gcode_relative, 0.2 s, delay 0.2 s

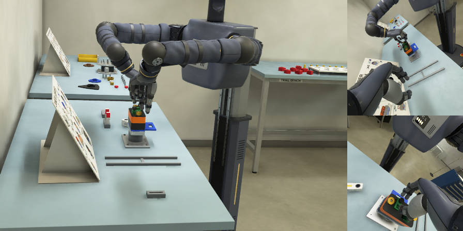R 399 -22 1020, 0 1 -100, -91 40 0, 21, tips 15 28 124, 24 65 125, 6 65 126, -10 40 66, -21 39 60. L 582 291 1088, 0 0 -100, 34 94 0, 26, tips 14 -26 124, 24 -67 125, 6 -67 125, -10 -40 66, -22 -39 60. Base. Camera 1465 1550 1490, -60 -76 -27, -79 60 8

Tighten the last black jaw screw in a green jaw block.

T1 G91 G1 X0.0 Y0.1 Z-2.7 A-0.3 B0.0 C17.0 S21.7
T2 G91 G1 X0.0 Y0.0 Z0.0 A0.0 B0.0 C0.0 S26.3
